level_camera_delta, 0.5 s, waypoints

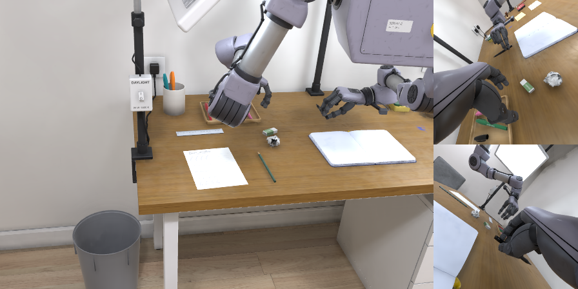R 424 685 1440, -67 74 -2, -74 -66 -13, 6, tips 15 36 125, 21 56 125, 5 56 125, -12 43 56, -28 40 51. L 161 644 1398, -1 100 0, -90 -1 -43, 61, tips 15 -9 124, 24 -85 125, 5 -85 125, -11 -40 66, -27 -38 59. Base. Camera 1479, 3 50 87, 100 -5 0

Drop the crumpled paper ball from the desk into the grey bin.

R500500500500500500494t501510497i500496499m500495498r500499501l500500500 L562519406500463499501t500501500i500500500m500500500r500500500l500500500 B500500500
